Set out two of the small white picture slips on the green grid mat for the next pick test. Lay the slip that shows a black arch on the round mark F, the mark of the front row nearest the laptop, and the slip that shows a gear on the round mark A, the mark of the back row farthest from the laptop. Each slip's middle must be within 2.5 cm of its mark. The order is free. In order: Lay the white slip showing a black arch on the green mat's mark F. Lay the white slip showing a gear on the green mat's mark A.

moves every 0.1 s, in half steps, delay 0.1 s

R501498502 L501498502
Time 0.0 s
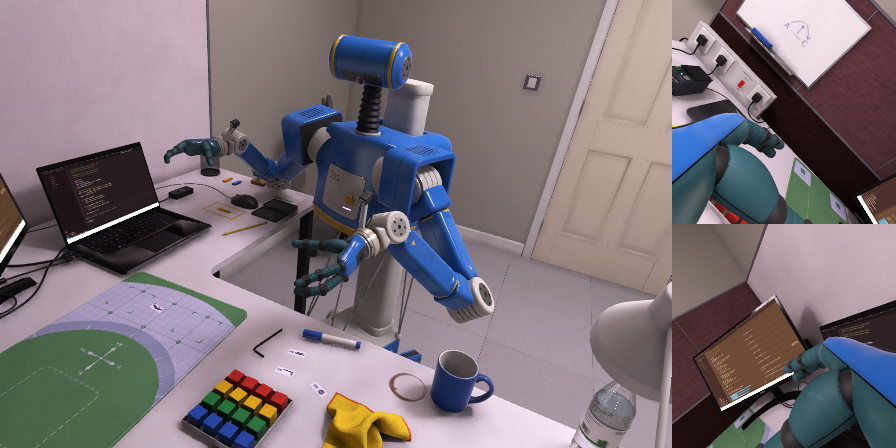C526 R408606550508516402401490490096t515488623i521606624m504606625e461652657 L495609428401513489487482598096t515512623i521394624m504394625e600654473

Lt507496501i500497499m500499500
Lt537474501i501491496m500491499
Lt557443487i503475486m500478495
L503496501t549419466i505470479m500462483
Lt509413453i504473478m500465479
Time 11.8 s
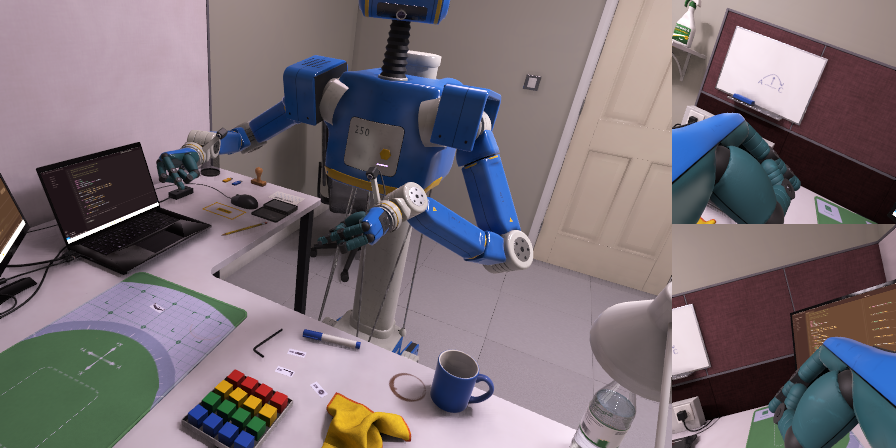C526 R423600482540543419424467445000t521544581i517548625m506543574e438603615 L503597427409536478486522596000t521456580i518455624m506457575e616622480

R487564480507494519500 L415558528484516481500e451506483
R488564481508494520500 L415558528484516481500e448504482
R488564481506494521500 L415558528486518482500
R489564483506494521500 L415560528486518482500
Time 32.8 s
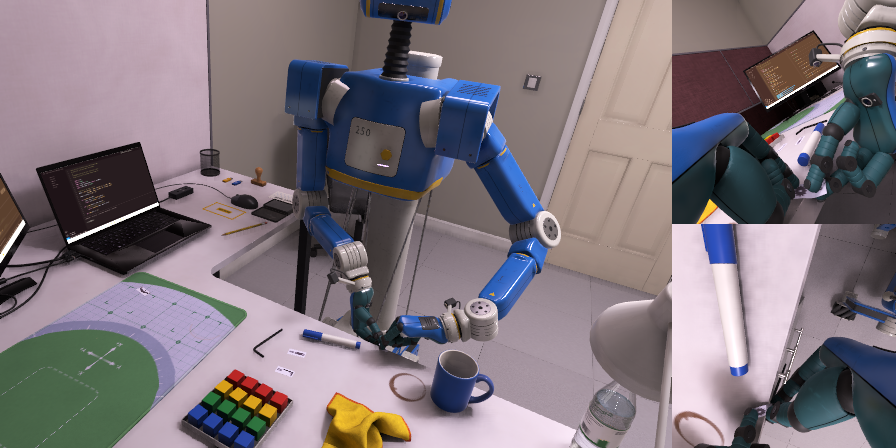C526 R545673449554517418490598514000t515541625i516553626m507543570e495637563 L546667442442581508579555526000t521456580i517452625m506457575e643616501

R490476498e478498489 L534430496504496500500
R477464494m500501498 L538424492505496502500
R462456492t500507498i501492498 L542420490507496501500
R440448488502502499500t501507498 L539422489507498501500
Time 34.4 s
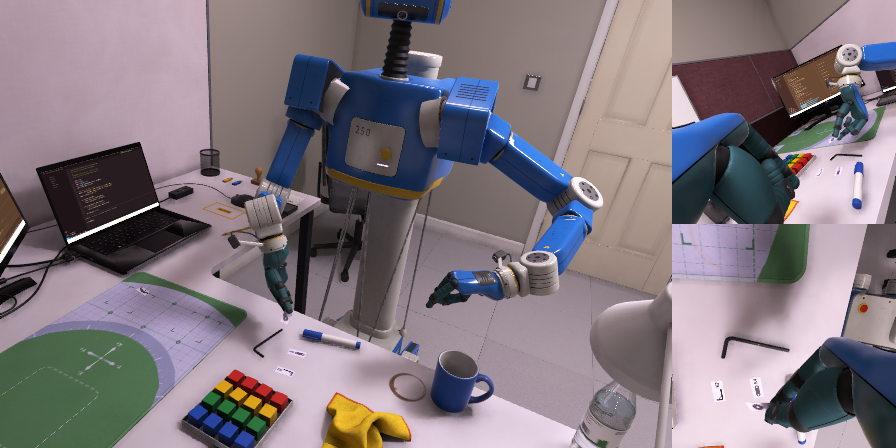C526 R490651446546544422499587549000t515540625i516552626m507544567e465629549 L565632436441580512577552537000t521456580i517452624m506457575e660593501

R391496498521510498500e454464467
R393502497521508498500
R393506494523508497500
R397510492521508498500
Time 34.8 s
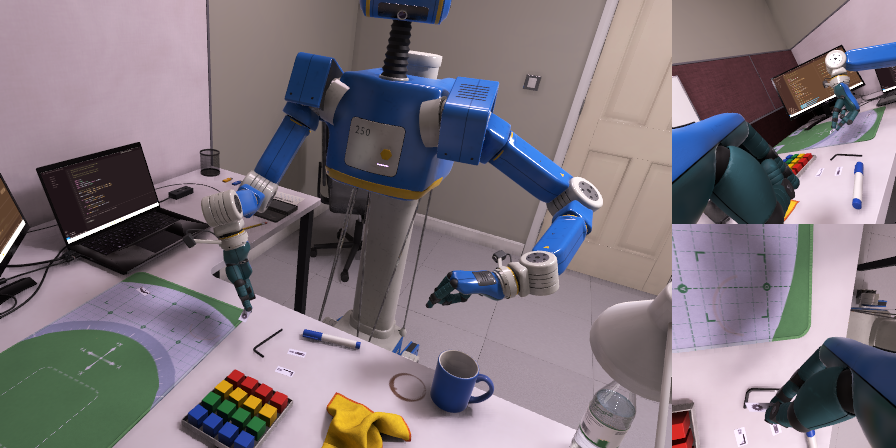C526 R465651446541556428505578563000t515540625i516552626m507544567e456622543 L565632436441580512577552537000t521456580i517452624m506457575e660593501

R402514489521508498500
R412518491520508499500
R420522489518508500500
R433528487512506501500
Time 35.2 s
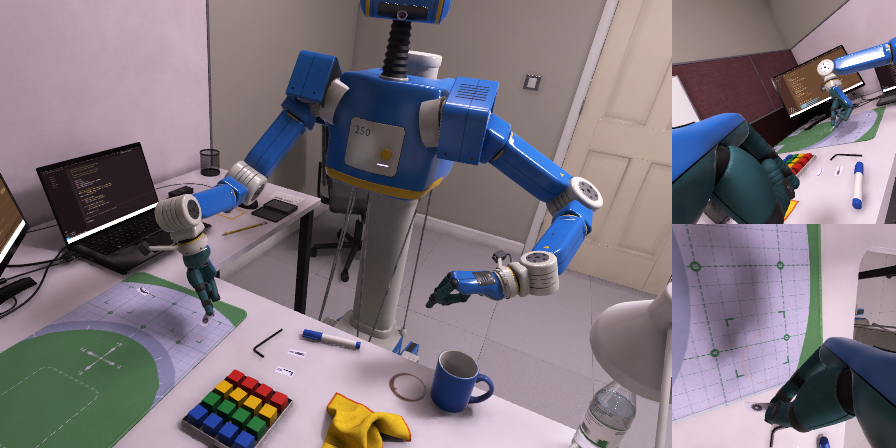C526 R446654444539565435510567573000t515540625i516552626m507544567e449613534 L565633436441580512577552537000t521456580i517452624m506457575e660593501

R445530485
R460530487i501493498
R469530489t500509497
R481526489
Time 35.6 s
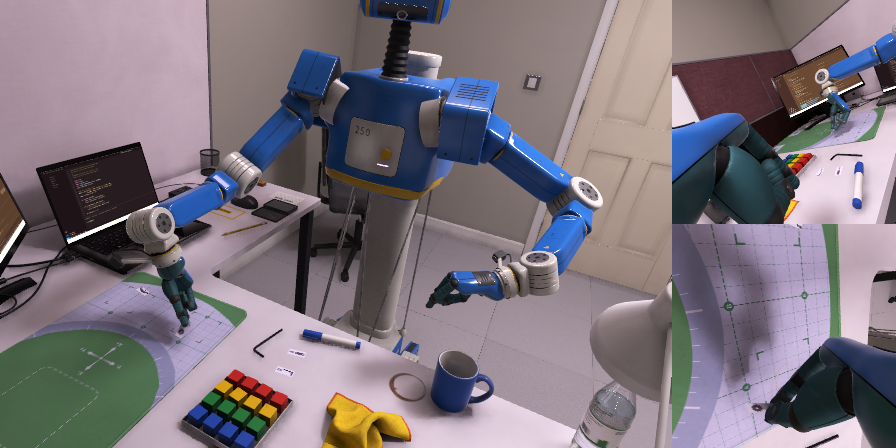C526 R434661441538568438512563577000t515540625i516552626m507544567e447604527 L565633436441580512577552537000t521456580i517452624m506457575e660593501

R489522492m500500499
R495514494t500508498
Ri501494498
Rm500500501
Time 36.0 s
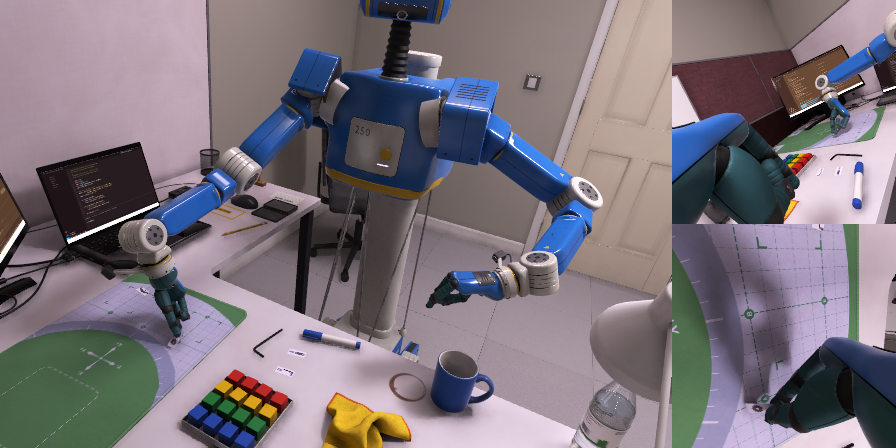C526 R431666439538568437512563576000t515539625i516552626m507544567e448600522 L565633436441580512577552537000t521456580i517452624m506457575e660593501

hold
hold
Ri501494498
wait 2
R500496504t500509498
hold
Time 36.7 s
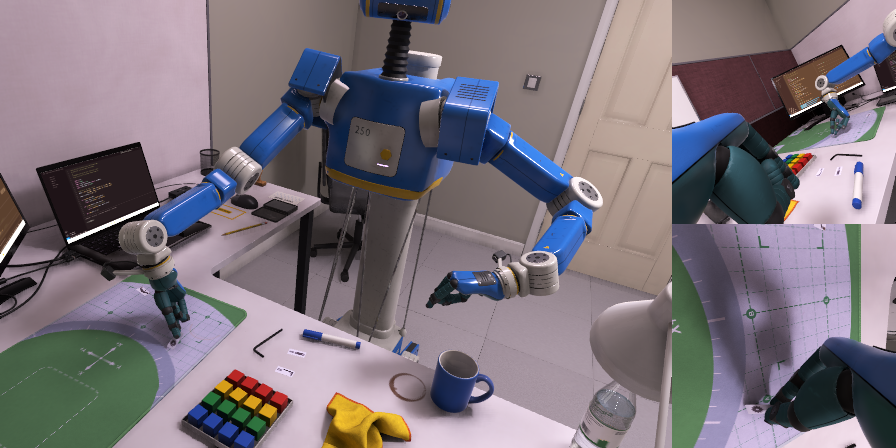C526 R431666439537568437512563576000t515539626i517552626m507544568e448600522 L565633436441580512577552537000t521456580i517452624m506457575e660593501

Ri501493498
Rt501510497
hold
hold
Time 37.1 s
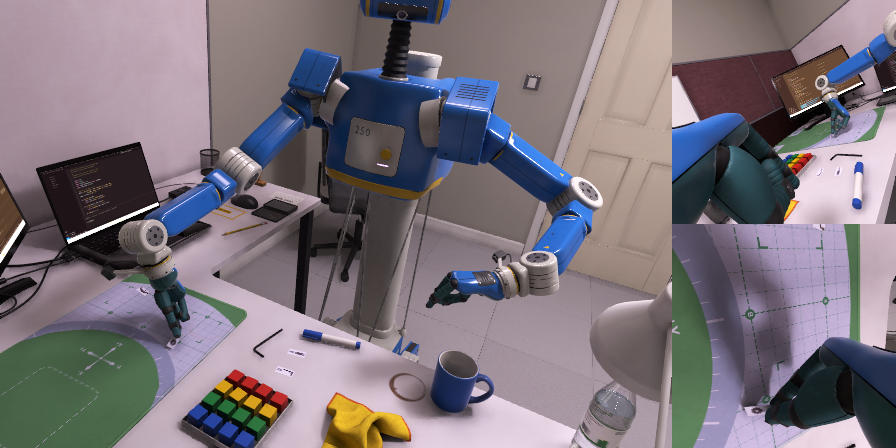C526 R431666439537568437512563576000t515540626i517552626m507544568e448600522 L565633436441580512577552537000t521456580i517452624m506457575e660593501

hold
hold
hold
hold
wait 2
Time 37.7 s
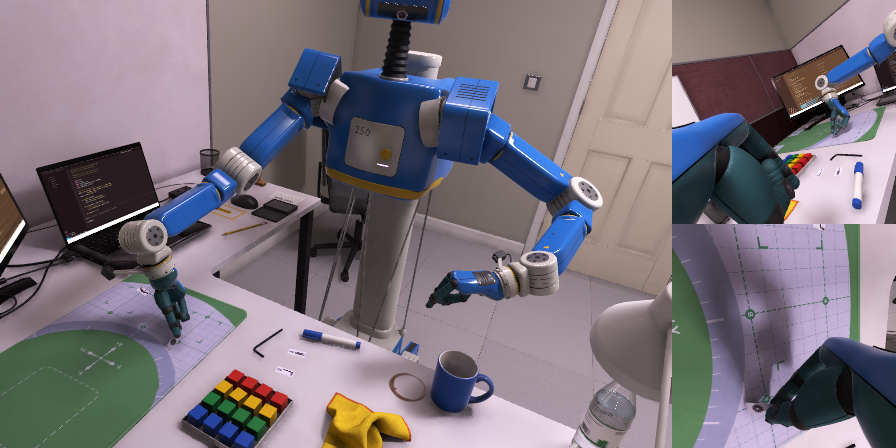C526 R431666439537568437512563576000t515540626i516552626m507544568e448600522 L565633436441580512577552537000t521456580i517452624m506457575e660593501

hold
hold
hold
hold
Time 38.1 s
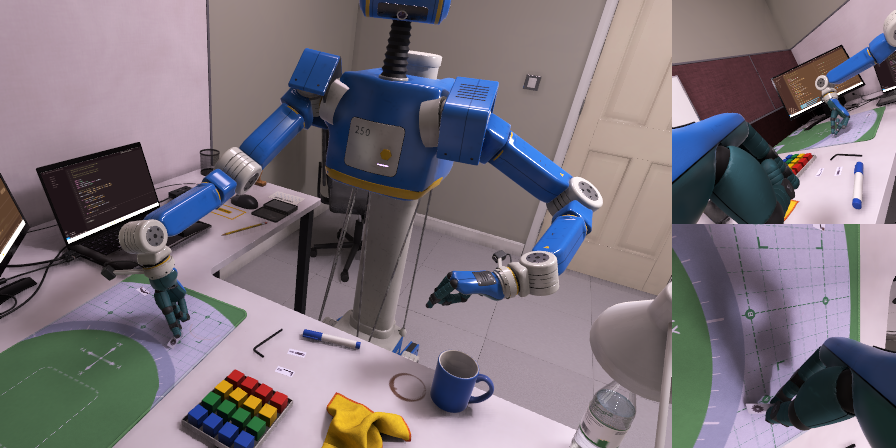C526 R431666439537568437512563576000t515540626i516552626m507544568e448600522 L565633436441580512577552537000t521456580i517452624m506457575e660593501

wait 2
Rt501508498
R499496503t501502499i501498499m500499502
R501494502t500490500i499511501m500499504
R500494504t501481499i499519500m500500506
R502494508t500481499i498523500
R502496513
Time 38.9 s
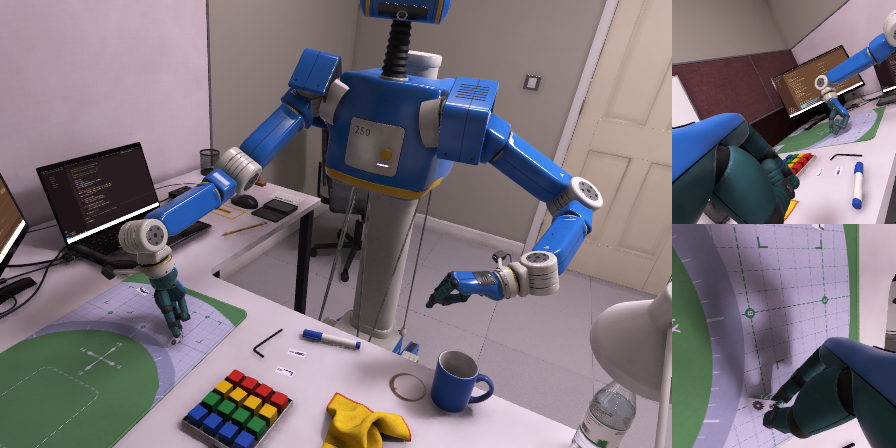C526 R431665439537568437512563576005t515532626i516560628m507543572e447601522 L565633436441580512577552537000t521456580i517452624m506457575e660593501

R505496518i500507498
R506498524i500503499
R508496529
R509492531
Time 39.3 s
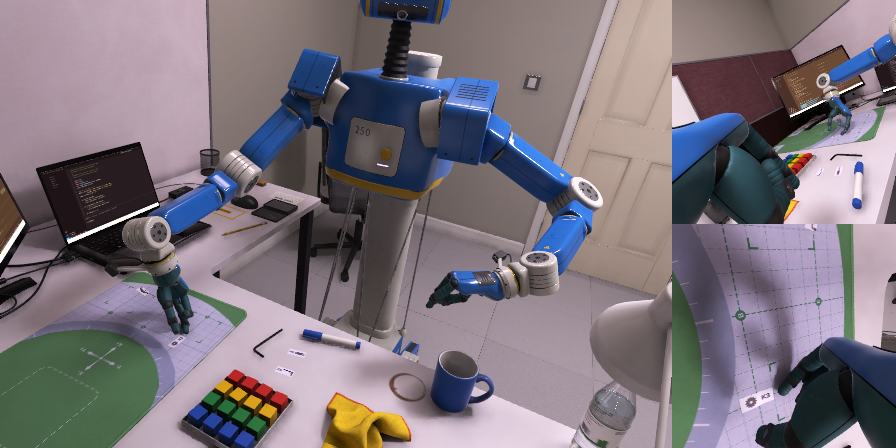C526 R432665442537568437512563576024t515519625i516573625m507544574e447604526 L565633436441580512577552537000t521456580i517452624m506457575e660593501

R508484538i499502501
R506472546
R500460556i500499500
R493452564t500501500e477520561
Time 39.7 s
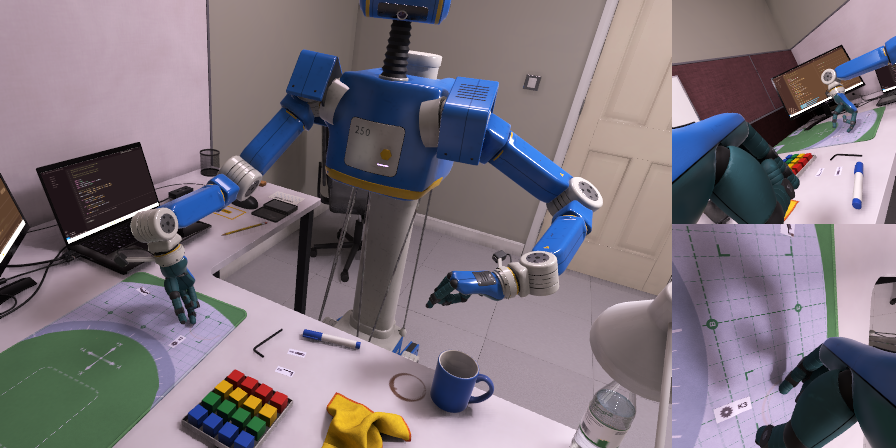C526 R434662449537569437512563576026t515519625i515576626m507544574e446611535 L565633436441580512577552537000t521456580i517452624m506457575e660593501

R484446569
R477442573
R474442567
R473448561
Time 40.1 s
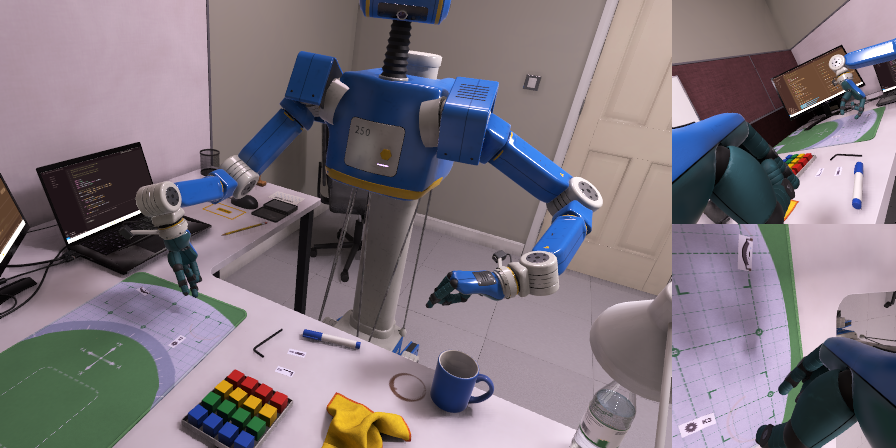C526 R432654460537568437512564576025t515519625i515574625m507544574e442614548 L565633436441580512577552537000t521456580i517452624m506457575e660593501

R475454551e470488538
R476460546e464480539
R479464538e462474535
R484472531e466474531
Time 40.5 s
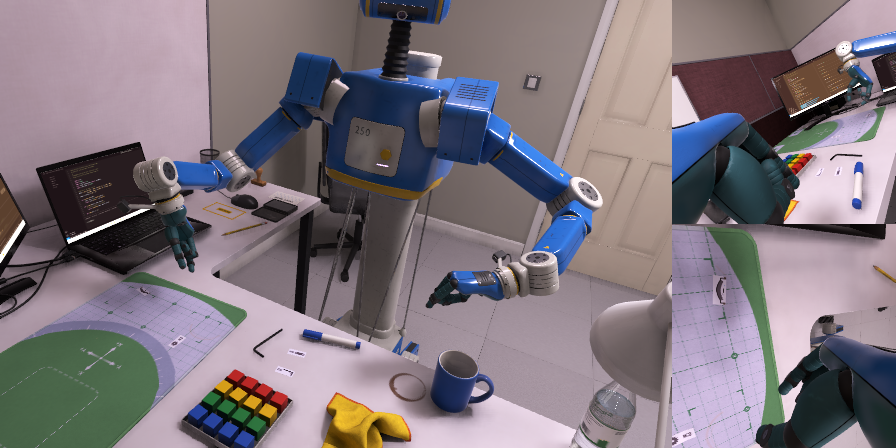C526 R427644472537568437512564576024t515519625i515574625m507544574e436613557 L565633436441580512577552537000t521456580i517452624m506457575e660593501

R489482519e478482518
hold
hold
hold
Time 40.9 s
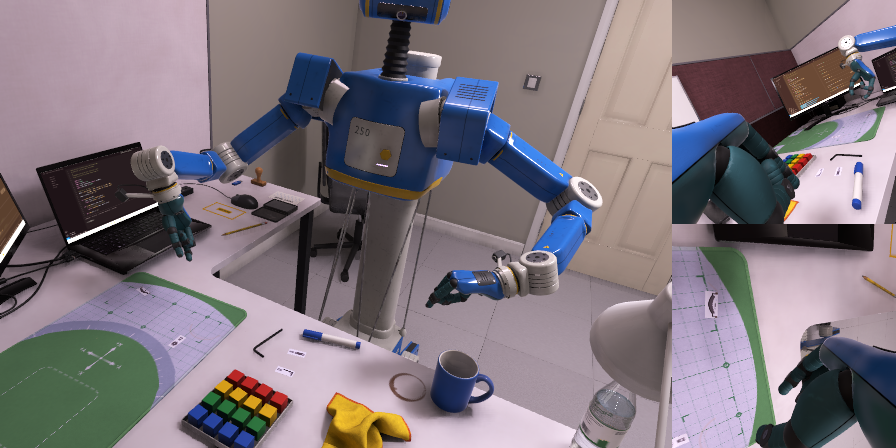C526 R424639477537568437512563576024t515519625i515574625m507544574e432610561 L565632436441580512577552537000t521456580i517452624m506457575e660593501

hold
hold
hold
hold
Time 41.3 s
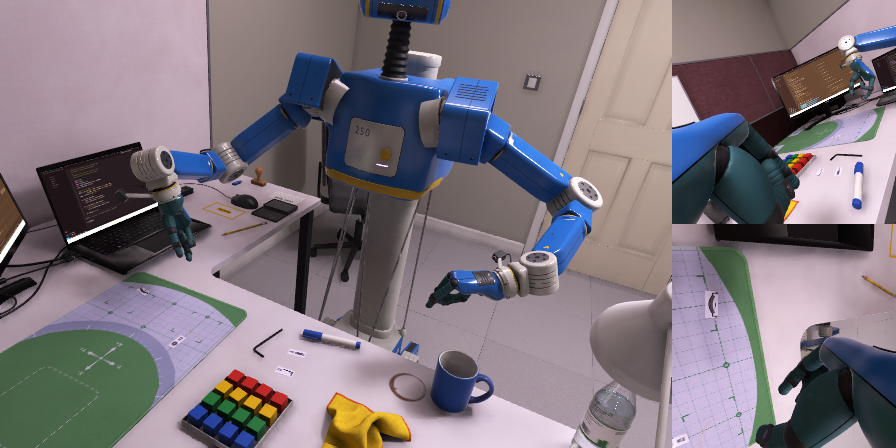C526 R424639477537568437512563576024t515519625i515574625m507544574e432610561 L565632436441580512577552537000t521456580i517452624m506457575e660593501

hold
hold
hold
hold
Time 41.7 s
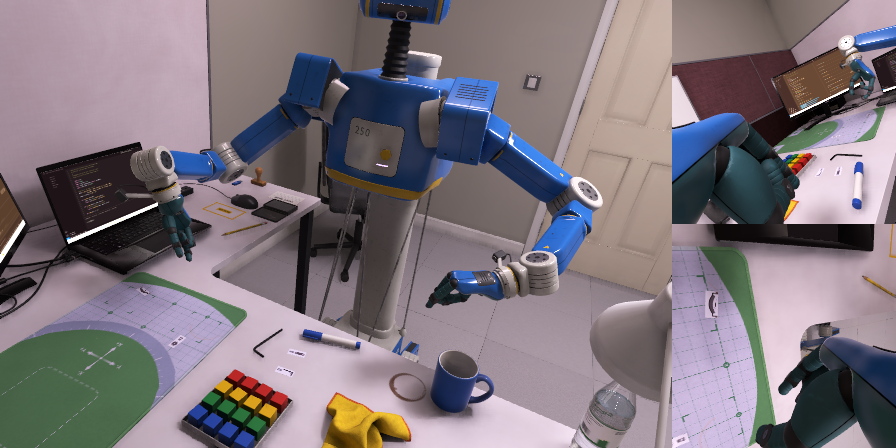C526 R424639477537568437512563576024t515519625i515574625m507544574e432610561 L565632436441580512577552537000t521456580i517452624m506457575e660593501

done
